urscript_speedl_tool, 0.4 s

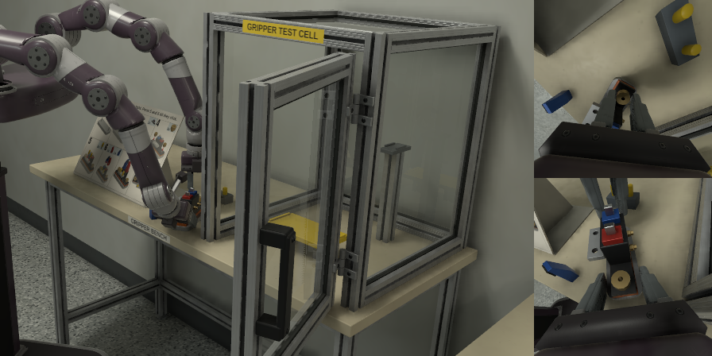R -208 690 1655, 19 62 76, 97 0 -25, 58. L -180 646 1769, -1 100 1, 99 1 10, 28. Base. Camera 711, 1 32 95, 100 -4 0

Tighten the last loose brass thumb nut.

speedl(in_tool([0.000, 0.000, 0.000, 0.00, 0.00, 0.00]), a=5) # right
rq_move(148) # right
speedl(in_tool([0.000, -0.001, 0.000, 0.00, -0.03, -2.14]), a=5) # left
rq_move(178) # left
set_base([0.000, 0.000, 0.000])
